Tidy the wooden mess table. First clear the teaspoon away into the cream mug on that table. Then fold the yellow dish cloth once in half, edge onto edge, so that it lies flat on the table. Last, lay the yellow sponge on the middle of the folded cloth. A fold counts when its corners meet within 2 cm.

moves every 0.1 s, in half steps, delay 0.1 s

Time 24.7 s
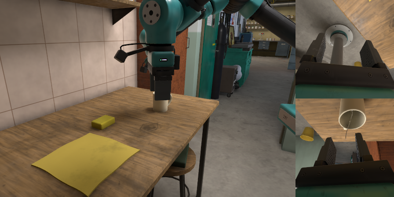C518 R515555482526592529409513540043 L505545374501600499486501599074

R513502468480442489500 L442580539501474501500
R513502468480440492504 L440582537500472500496
R515502470481440491500 L440580537500472500500
R513502471483440492505 L442580536499474501495
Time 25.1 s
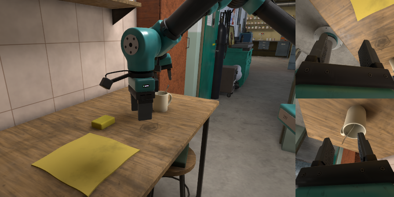C518 R518555475520595525403522494051 L492563382501600500466500594066

R512500470483440492500 L443582537500476503500
R513500468484440493504 L446582534501476501500
R514502467484438493500 L456584527501480501500
R515502470484440493504 L471580519499486501500
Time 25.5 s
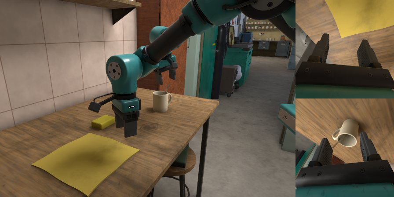C518 R521555468515597521417524449060 L480581390501600500449500586061

R513502468486438495500 L485572510
R513502468487438496504 L494552503
R513500468487438496500 L499528499501500501500
R515500470487438496505
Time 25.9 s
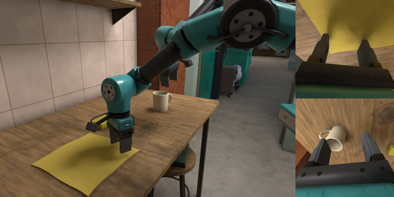C518 R524556460510598515456518412068 L476596393500600499443501582061

R515500470489440498500
R514502467489438498504
R513502468490438499500
R513502468490438499504
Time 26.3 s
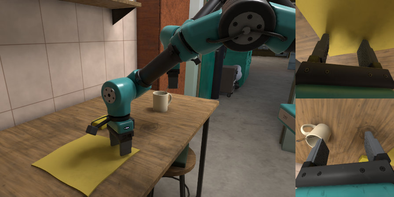C518 R527556454506599511495511401077 L476597393500600500443500582061

R513502468490438502500
R514500467490438502505
R516500468492438500500
R513502471493442502500
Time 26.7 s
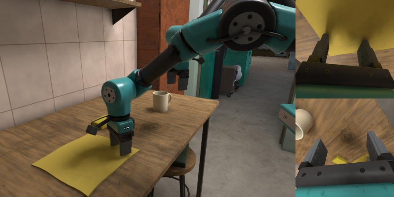C518 R530556447502600505541504409086 L476597393500600500443500583061

R511502477494452503500
R508500483496466502500
R504498490497482500500
hold
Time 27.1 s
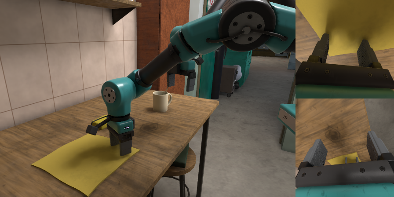C518 R532556442500600501570501429086 L476597393500600500443500583061

R500500500
hold
hold
L500504500
L500510500
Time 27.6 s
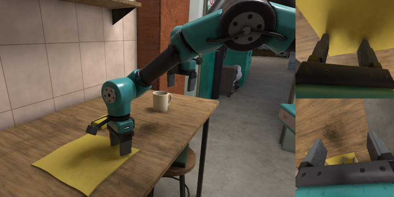C518 R532556442500600500572500431086 L476597393500600500444500583061

L500512500
L500510500
L500510500
L500512500500500500497
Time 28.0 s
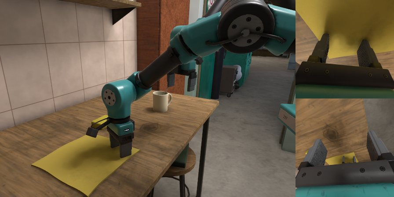C518 R532556442500600500572500431086 L476599393500600500443500582061

L500500500
hold
L500502500
hold
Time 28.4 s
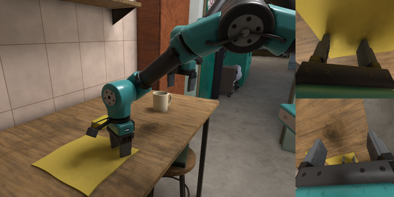C518 R532556442500600500572500431086 L476599393500600500443500582058

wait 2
L506502500
L518504498500504500500
L535504497500508500500
L555504497500512500500
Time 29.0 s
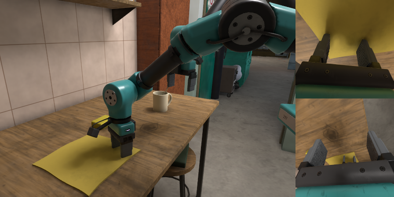C518 R532556442500600500572500431086 L478599393500600500445500584058

L569504499500514500500
L578504504499516499500
L580504511500518497500
L574504520501518499500
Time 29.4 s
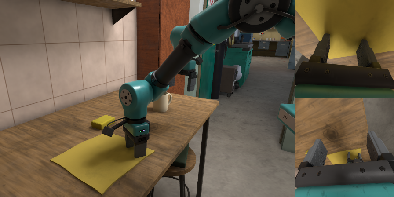C518 R532556442500600500572500431086 L493599393499600500455500589058

L566506523500516500500
L552506524499514499500
L536504517500510497500
L520504511
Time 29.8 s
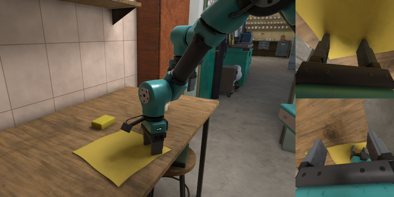C518 R532556442500600500572500431086 L505599398499600500465500594058

hold
hold
L499484499500500500503
R497502497 L491466495500496500508
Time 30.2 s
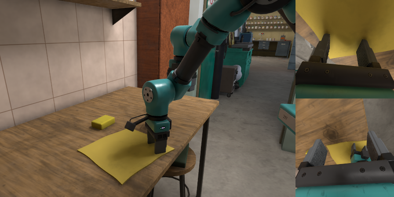C518 R532556442500600500572500431086 L506599398500600500466500594058

R487512488 L461464480499486499500
R471526476 L428474463497476500507
R450542459 L409480454499472501500
R436554448 L405482452499470501507
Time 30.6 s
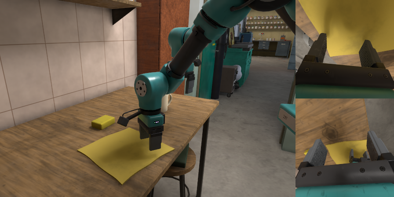C518 R529559439500600500572500431086 L498592394500600499457501590073

R430562443 L405484452500470500500
R429562442 L405484455500470500506
R427562440500498500500 L406488454500470500500
R429562442 L415496459501474499500
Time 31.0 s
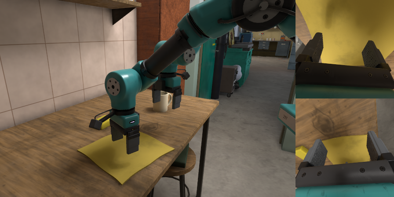C518 R515571428500600500572500431086 L478588384500600499438501578087

R431564442 L441514472503482500500
R439564448 L470530485501492501500
R459558467 L488522495
R480550484
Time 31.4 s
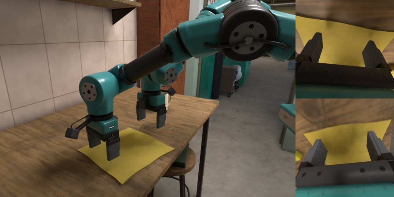C518 R499587414501600501573500431086 L465592378501600500428500569086

R493528496 L500498500
L500502500500498500500
L500500500
hold
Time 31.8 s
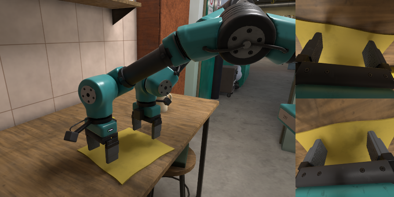C518 R498592413500600500573500431086 L464592378500600500427500569086

R500502500 L500502500
R500512500 L499512501
R499524501 L496522504
R499530501499500501500 L494526503499502501500
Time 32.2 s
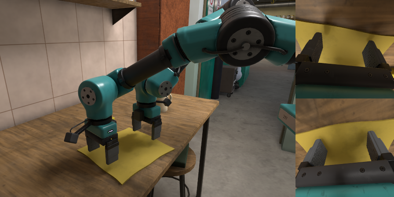C518 R498593413500600500573500431086 L464593378500600500427500568086

R499530501 L494526503
R500518500
L500506500
hold
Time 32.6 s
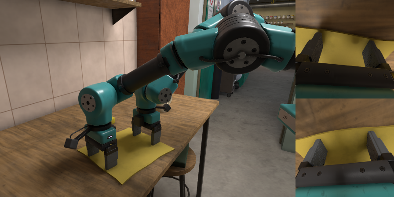C518 R497598414499600500573500431086 L463597378500600500428500569086

hold
R500502500 L500502500
R500504500 L500504500
R500506500 L500506500
L500508500
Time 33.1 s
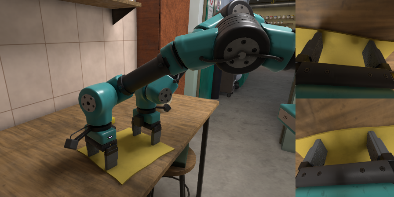C518 R497598414499600500573500431086 L463598378500600500428500569086

R500506500 L500508500
L500508500
hold
hold
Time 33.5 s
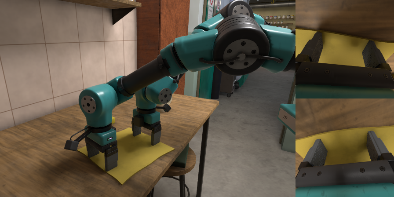C518 R497599414500600500573500431086 L463599378500600500428500569086

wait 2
R500508500500500500490 L500506500500500500490
R500506500500500500490 L500506500500500500490
R501506501500500500490 L500506500500500500490
R501508501500500500490
R500506500500500500490 L500508500
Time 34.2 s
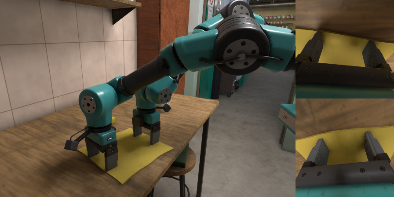C518 R497599414499600499573500431076 L463599378500600500428500569086

R500506500500500500490
R500508500500500500490 L500506500500500500490
R501508501501500499490 L500506500500500500490
R501506501501500499490 L500508500500500500490
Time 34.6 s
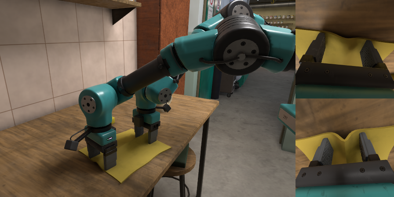C518 R497599414499600499573500431057 L463599379500600500428500569072

R500506500500500500490 L500506500500500500490
R500508500500500500490 L501506499500500500490
R503508500500500500490 L501508499500500500490
R503506500500500500490 L500508500500500500490
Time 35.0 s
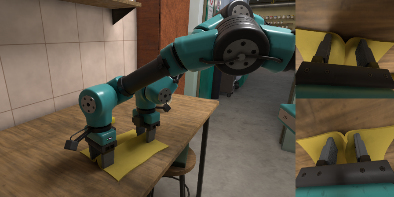C518 R497599414500600500573500431038 L463599379499600500428500569052

R500506500500500500490 L500506500500500500490
R500508500500500500490 L500506500500500500490
R501508501500500500490 L500508500500500500490
R501506501501500499490 L500508500500500500490
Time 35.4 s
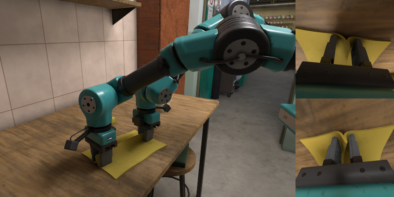C518 R497599414499600500573500432019 L463599379499600500428500569033

R500506500501500499494 L501506499499500499490
R500506500500500500495 L501506499499500499490
L501508501500500500490
R501508501 L501508501500500500493
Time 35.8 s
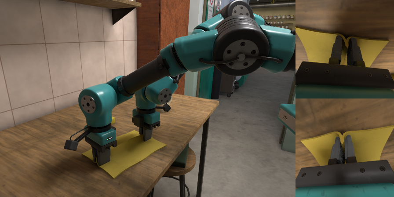C518 R497599414499600500573500432005 L463599379500600499428500569015

L501508499500500500495
L501506499
R500506500
hold
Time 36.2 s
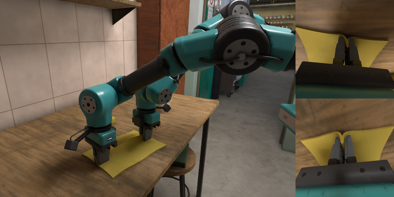C518 R497599414499600500573500432005 L463599379499600500428500569006

hold
R501490501503500503500 L501490499503500503500
R501470501507500507500 L500470500507500507500
R501446501512500514500 L497448500512500511500
R499434504515500516500 L494434500515500516500
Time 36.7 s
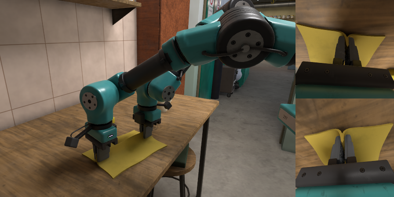C518 R497594414496600503573505432005 L463595379496600503428495569006

R495430509518500519500 L492430503519500521500
R492438512522500520500 L488436508521500522500
R489444515523500522500 L485442510522500523500
R488454516521500522500 L485450510521500522500
